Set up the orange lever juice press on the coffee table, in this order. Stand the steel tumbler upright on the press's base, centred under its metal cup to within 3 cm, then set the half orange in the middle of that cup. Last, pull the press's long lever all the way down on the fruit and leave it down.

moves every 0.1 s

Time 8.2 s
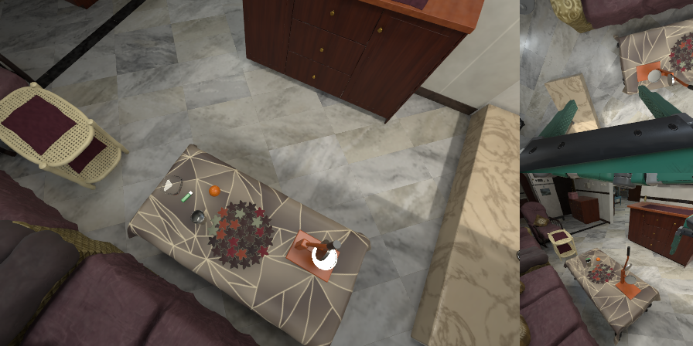C569 R630628161500600500413500550110e561570213

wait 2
R499502498
R497506496499501500500
R494511492498503500500e497514500
R492514490497504500500e495520501
R490517487496504499500e494525501
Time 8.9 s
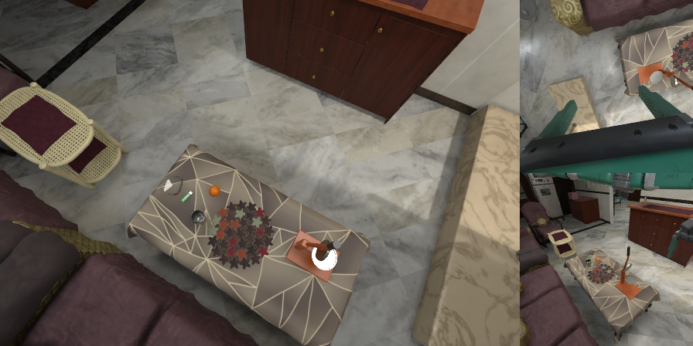C569 R628631158500600498415501552110e560574213

R489519485496504499500e491528501
R486522482495505498500e490533499
R485523480494505498500e486537499
R485523481492504497500e483541499
R485521482492503496500e480543498
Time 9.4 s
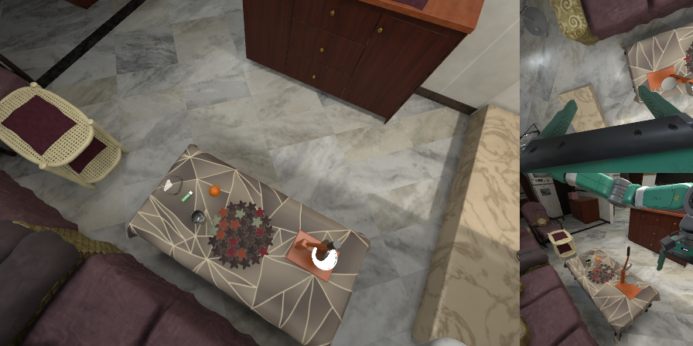C569 R622642150503599488419509558110e554590212

R484520484491502495500e477545497
R485519486491500495500e471547496
R486519491491498494500e467548493
R487518496492496493500e462548491
R487517504492493493500e457547490
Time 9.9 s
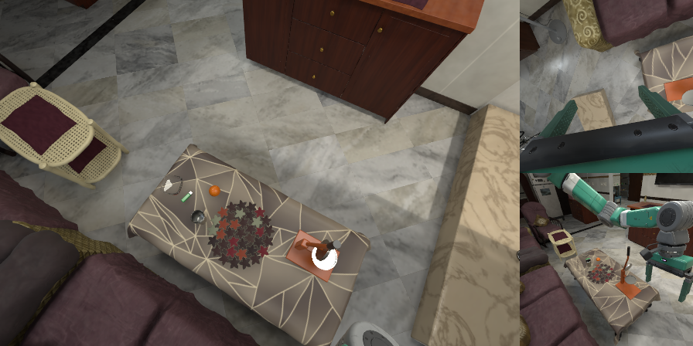C569 R615651144512596474420525555110e540613210

R487517513493490493500e452546488
R485519522495488494500e448544486
R483521532497485494500e444540484
R480524541499483495500e441536482
R474527550502481497500e438530480
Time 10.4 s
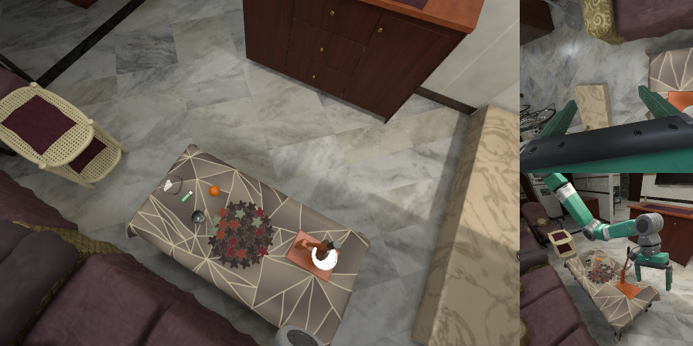C569 R608659154526591469415537537110e514634203

R467530558504480499500e437525478
R458531563507479501500e436520477
R449532568509478503500
R439531570511478505500
R431529570513479507500e438503475
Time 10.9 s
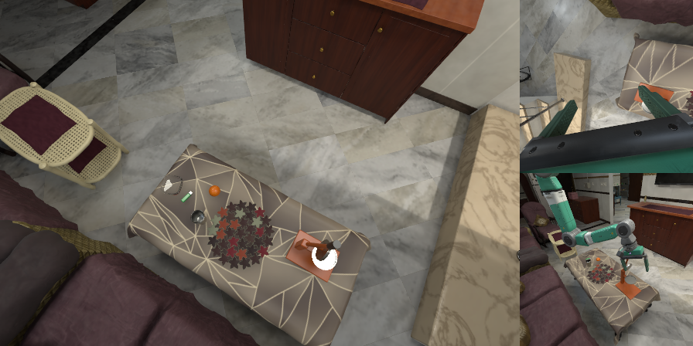C569 R588673184534593488407535509110e482643192

R424526567514480509500e441498476
R418521565515481511500e443494478
R414516561515482512500e447491478
R415509554515485513500e452489480
R417503547515487513500e456487481
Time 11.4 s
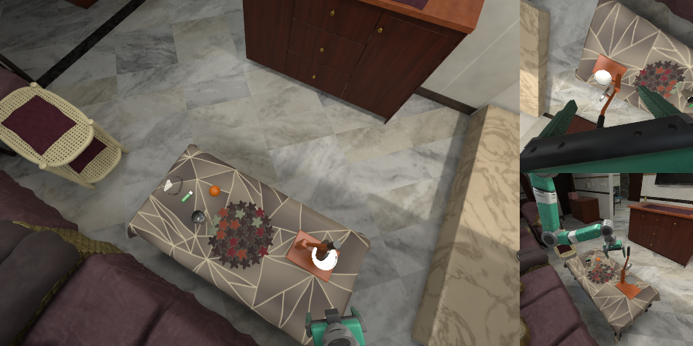C569 R545684218515597521403519483110e454640180

R420498542514488513500e460485483
R426494535513490512500
R434491530512491512500
R443490523510493511500
R455490518508494509500
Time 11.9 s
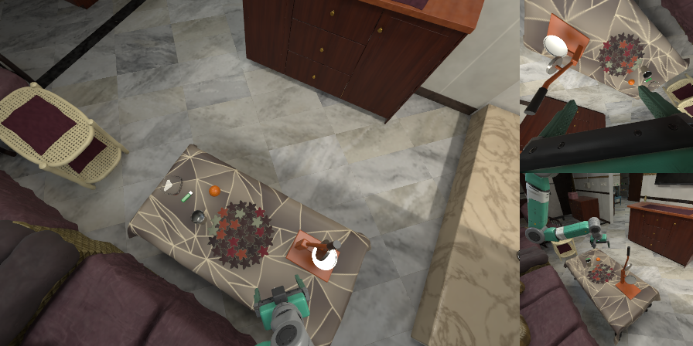C569 R512682234493591540405506470110e438632172

R465490513506496507500e485491495
R476493509505497505500e489494498
R486495506
hold
R499500500500500501500
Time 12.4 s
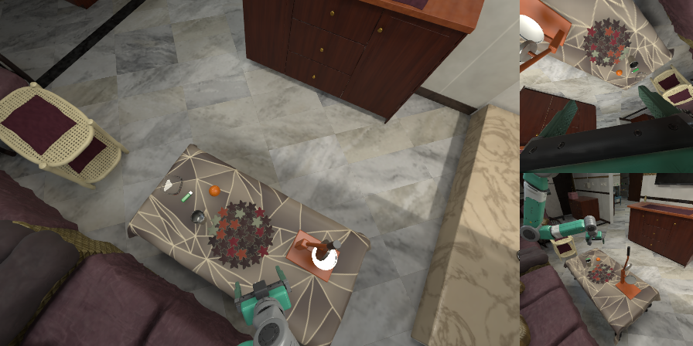C569 R498678240483587547406501465110e432629170

hold
hold
hold
hold
R500503500
R500506500e500506500
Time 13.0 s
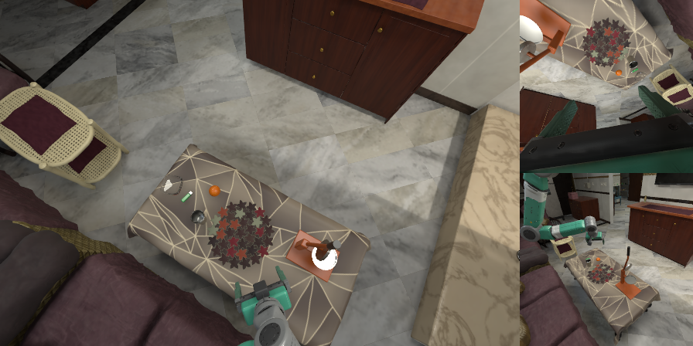C569 R498679240483587547406500465110e433629170

R500510500e500512500
R500513500e500516500
R500517500e500518500
R500520500e500520500
R500524500e500522500
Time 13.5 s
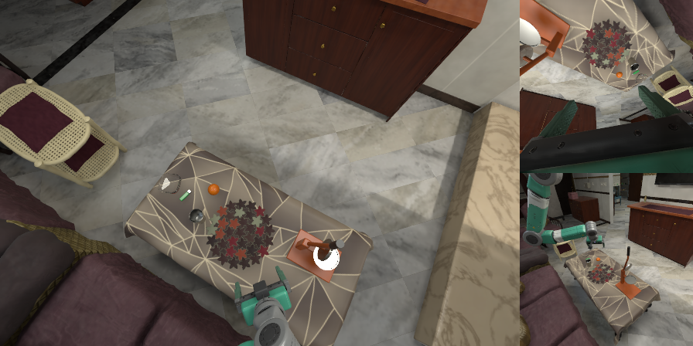C569 R498678240483587547406500465110e433628170

R500527500e500522500
R500527500e500522500
R500524500e500522500
R500522500e500522500
R500522500e500522500
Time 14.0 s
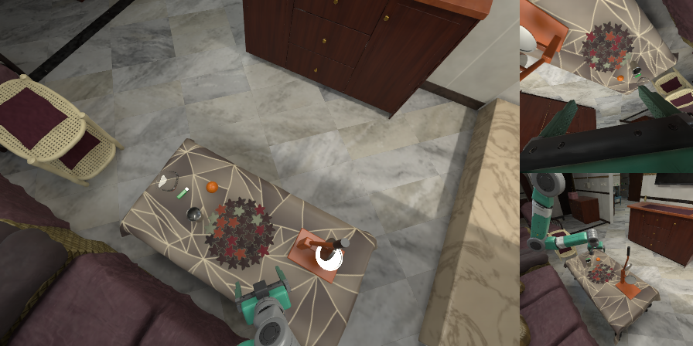C569 R498680240483587547406500465110e433628170

R500523500e500522500
R500521500e500522500
R500521500e500522500
R500521500e500523500
R500523500e500523500
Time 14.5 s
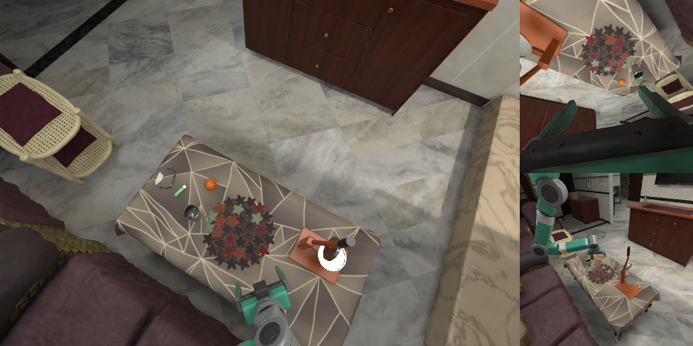C569 R498680240483587547406500465110e433628170

R500524500e500523500
R500523500e500523500
R500522500e500523500
R500523500e500523500
R500524500e500523500
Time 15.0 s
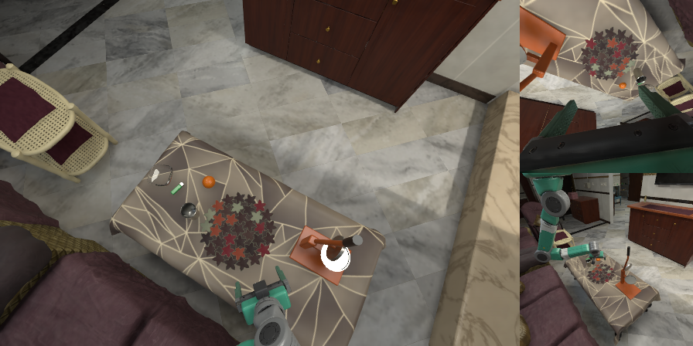C569 R498680240483587547406500465110e433628170

R500522500e500523500
R500521500e500523500
R500523500e500523500
R500524500e500523500
R500523500e500523500
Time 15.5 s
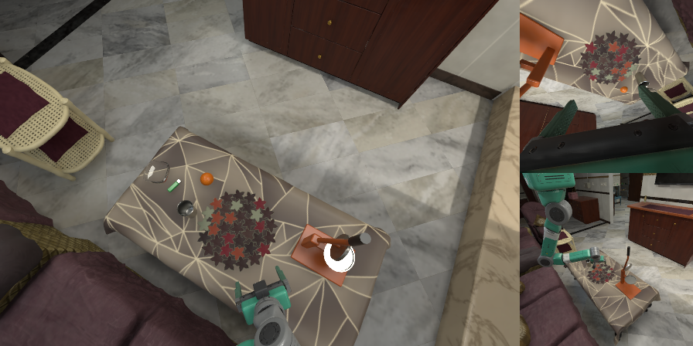C569 R498680240483587547406500465110e433629170

R500522500e500523500
R500523500e500523500
R500523500e500523500
R500523500e500523500
R500522500e500523500
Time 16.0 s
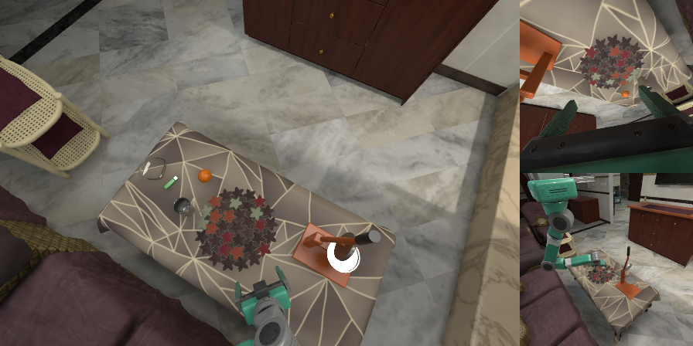C569 R498680240483587547406500465110e433628170

R500523500e500523500
R500523500e500523500
R500524500e500523500
R500523500e500523500
R500523500e500523500
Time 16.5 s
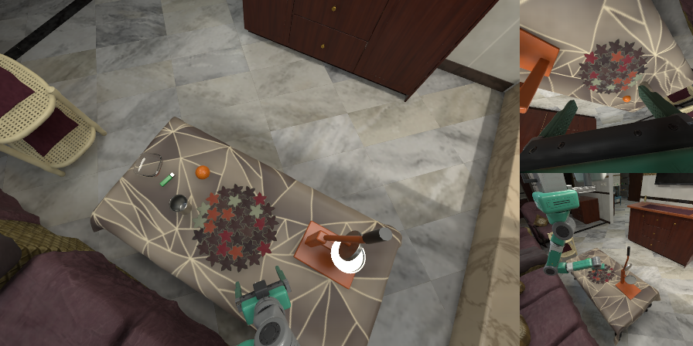C569 R498680240483587547406500465110e433628170

R500522500e500522500
R500522500e500522500
R500521500e500522500
R500522500e500522500
R500522500e500522500
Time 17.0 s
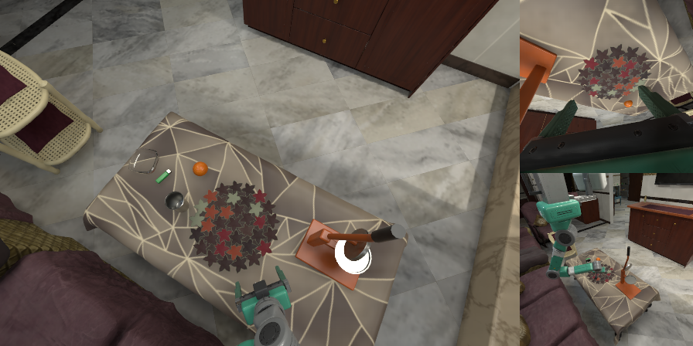C569 R498680240483587547406500465110e433628170

R500522500e500522500
R500521500e500522500
R500520500e500522500
R500517500e500523500
R500513500e500519500
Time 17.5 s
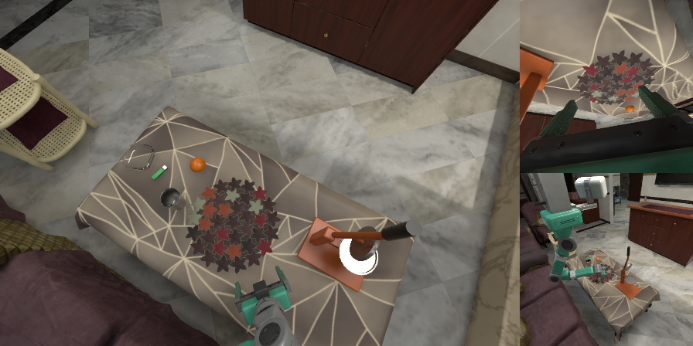C569 R498678240483587547406500465110e433628170

R500510500e500513500
R500506500e500506500
hold
hold
R489505507503499501500
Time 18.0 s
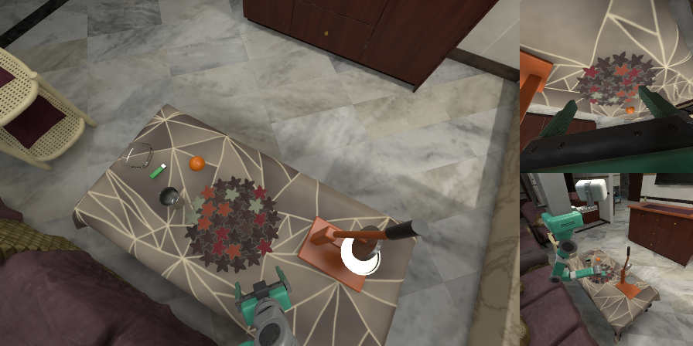C569 R498678240483587547406500465110e433630170

R476509515506498502500
R461514523509497503500
R453516528510497504500e480485493
R448517531511496505500e481485495
R447517532512496505500e484487496
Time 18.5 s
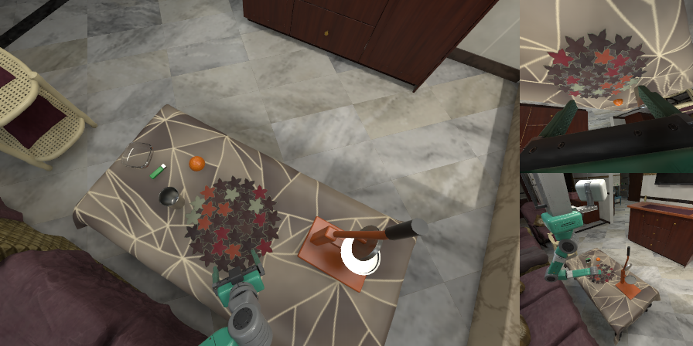C569 R478685252474577558408500460110e426624167

R447517531512496505500e488490495
R447517530512497505500e492493496
R447516531512496505500e496496499
R446517531512496506500e499499501
R447517531512496506500e502503504
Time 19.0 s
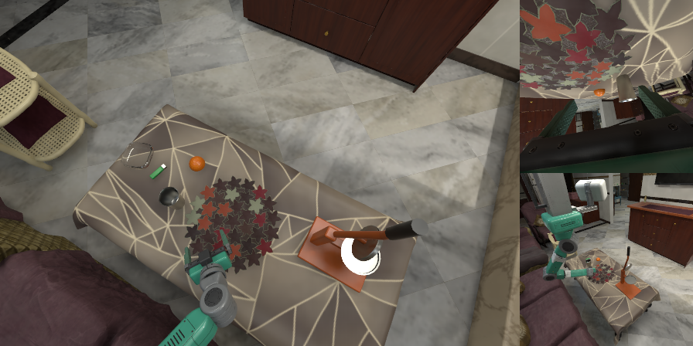C569 R455693266465563569411500455110e422621166

R448517531511496506500e504506507
R451518532510497505500e506509511
R456519533509497505500e509512515
R462522534506498503500e511514521
R469524534504499502500e512515525
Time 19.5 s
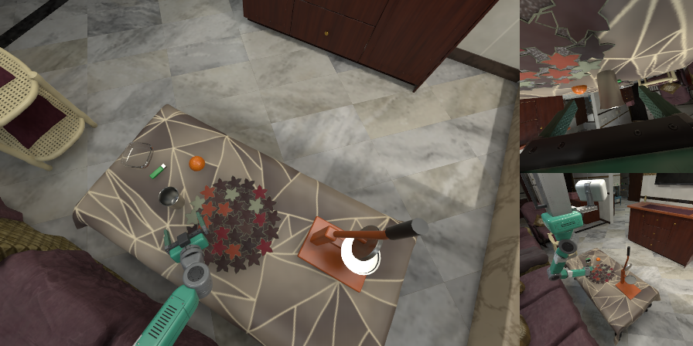C569 R431702282456548576413500450110e426626173

R476522531
R484519524
R492511514
hold
hold
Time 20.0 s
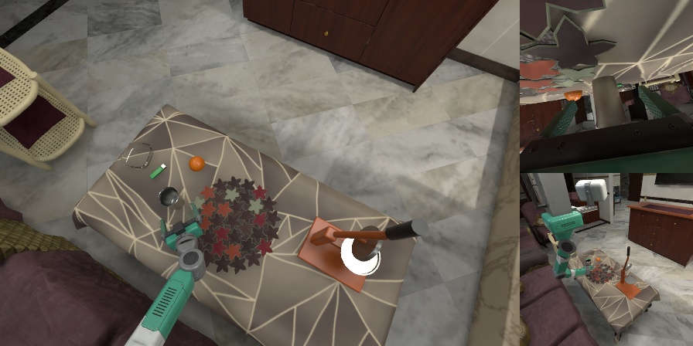C569 R424709292456547577413500450110e430630181

hold
R496504509
R491506520
R488507528
R488505528
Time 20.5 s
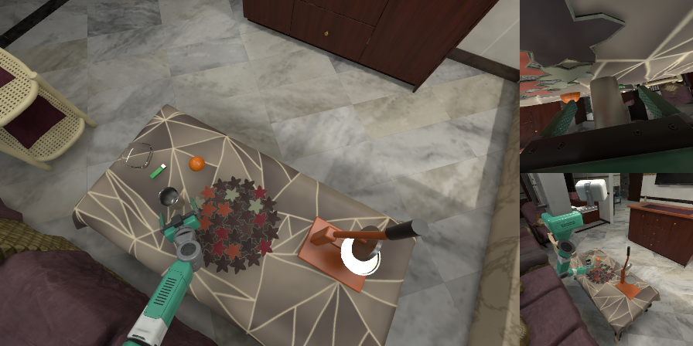C569 R420712300456547577413500450110e432632186

R489504523e505503521
R490502519e502501518
R493501512
hold
hold
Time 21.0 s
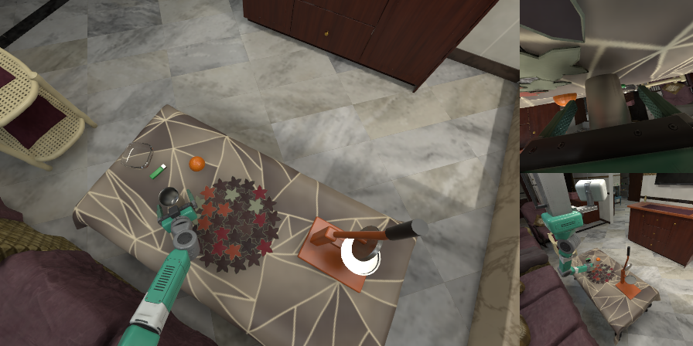C569 R417713306456547577413500450110e433633193

hold
hold
hold
R500500500500500500460
R500500500500500500460
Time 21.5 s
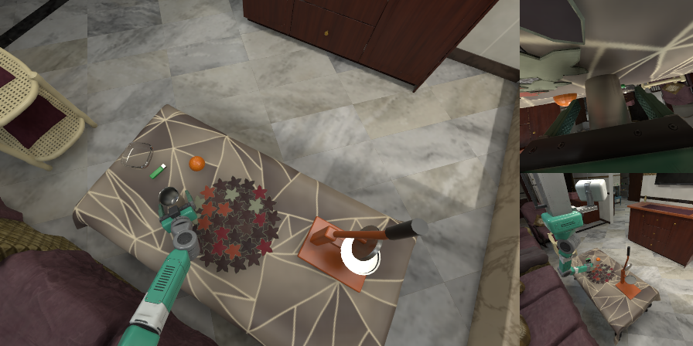C569 R417713306456547577413500450087e433633193

R500500500500500500460
R500500500500500500460
R500500500500500500460
R500500500500500500490
R500498500500500500490
R502487499500500500490
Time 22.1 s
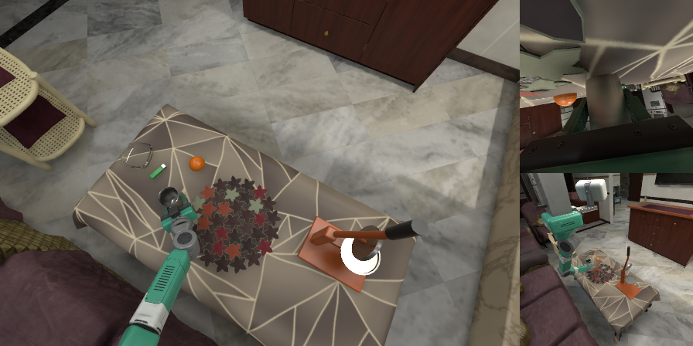C569 R417712306456547576413500450059e433633193

R505475498500501500500
R517468491500504501500
R532471484500508500500e480486478
R547482477500512500500e483488478
R553493475500514500500e489491482
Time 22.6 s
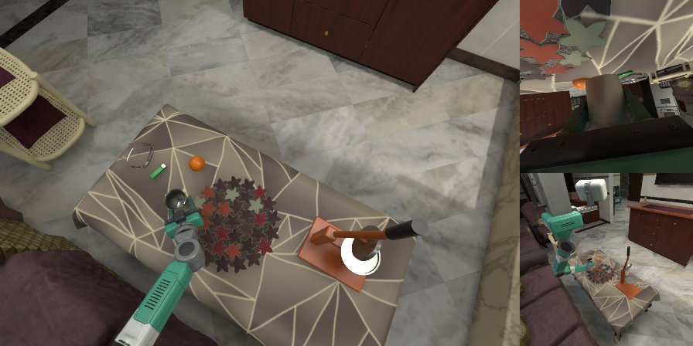C569 R431700299465547581408500460059e426628184

R558498474500514500500e495494484
R559499475500514500500e497495488
R560500475501514500500e498497492
R559500476501514500500e499499495
R559500477500514500500e500500498
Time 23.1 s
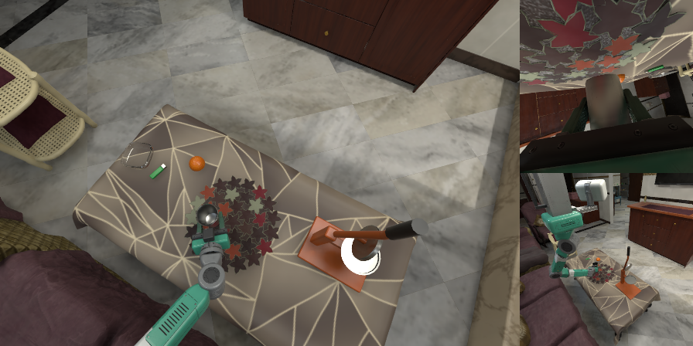C569 R459699287484547587402500482059e424626178

R560500477500514500500e502501500
R561500478500514500500e504503503
R561500478500513500500e507505505
R561500480500513500500e509507507
R561500480500513500500e510509508
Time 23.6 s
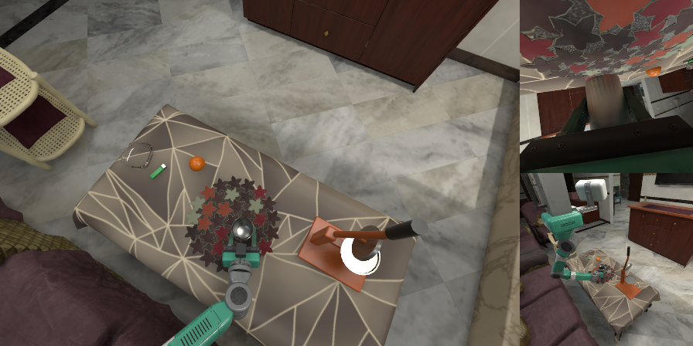C569 R486700277502547588400499502059e426628179

R561500478500513500500e511509509
R560499475500513499500e510508509
R558499471500515499500e509506509
R555500467500516500500e507505508
R551500462500517500500e505503508
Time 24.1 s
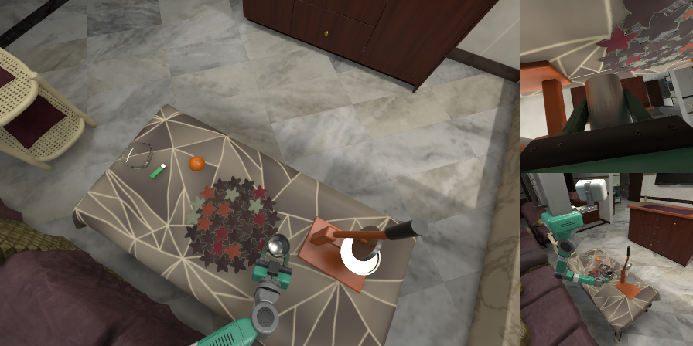C569 R515699264522547586403500525059e431631183

R549500458500518500500e503502508
R544499454500519500500e499501507
R541500450500520500500e498500508
R540501449500521500500
R541504454500520500500
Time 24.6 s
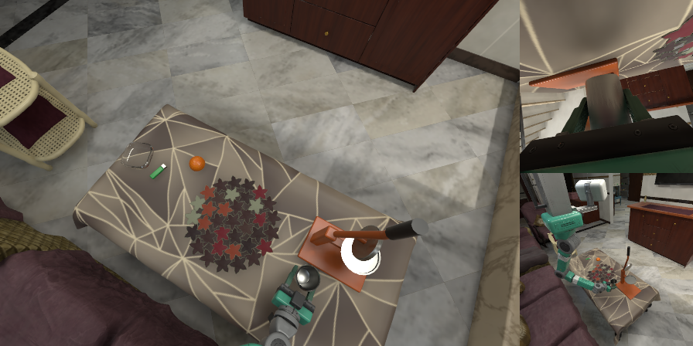C569 R536699241548547574416499555059e432632187

R544510471499517500500
R545515489499513500500
R538516507500508500500
R527514515
R512509512
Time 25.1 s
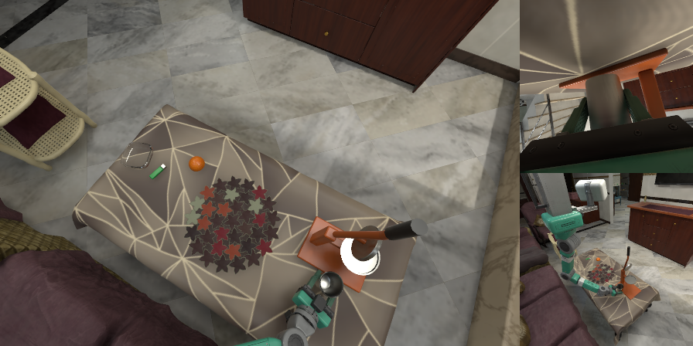C569 R556706237561547564428499570059e443638190

R503504506499500500500
hold
hold
hold
R507501507
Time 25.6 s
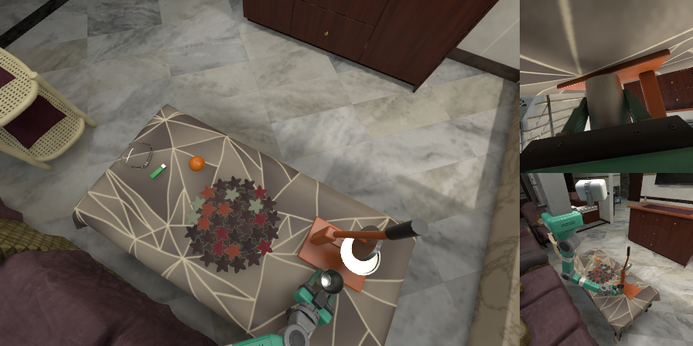C569 R556707238561547563428500570059e445638191

R514502514
R521502521
R522502522500500499500
R520503521
R519502520
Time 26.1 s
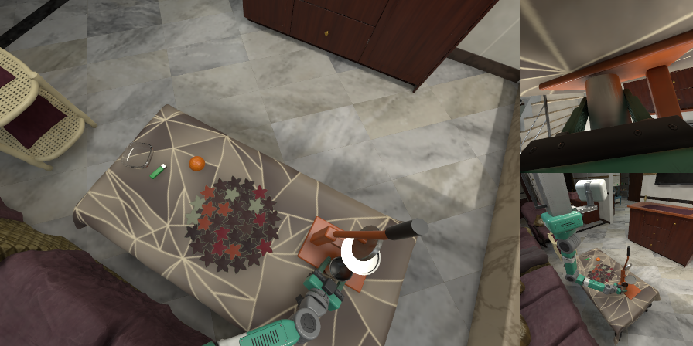C569 R566708247562546563428500570059e454641192

R518501518
R517500518
R516500517
R516500516
R514502513
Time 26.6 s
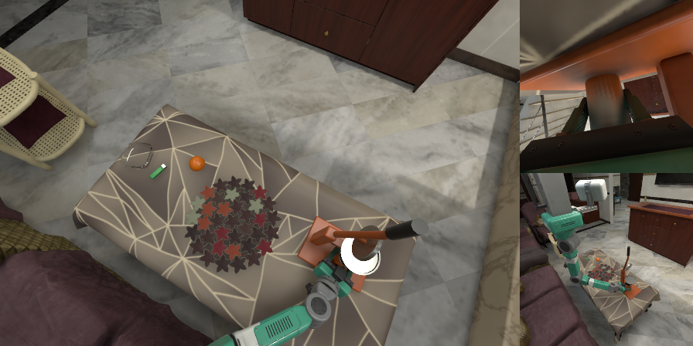C569 R575708256562546563428500570059e464643193

R510503509
R504503505
hold
hold
R499500500500500500529
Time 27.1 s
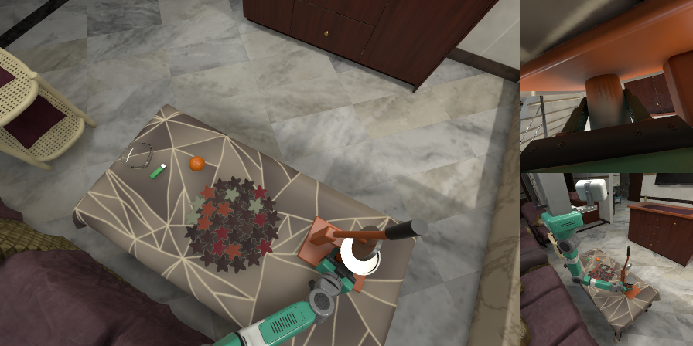C569 R576709258562547563428500570059e467643194

hold
hold
hold
R500500499
R494500493
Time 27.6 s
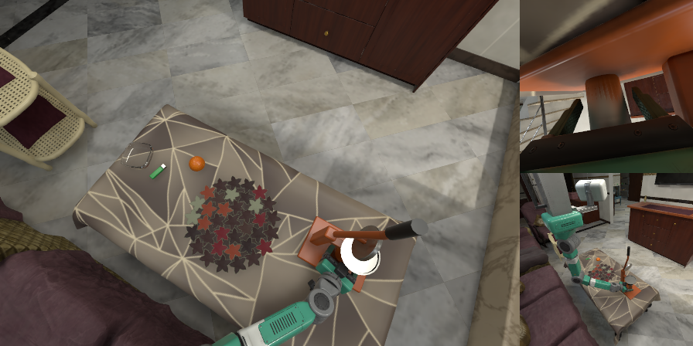C569 R576709258562547563428500570088e467643194

R487499486
R478499478e473497500
R474498474
R473497472
R473497473
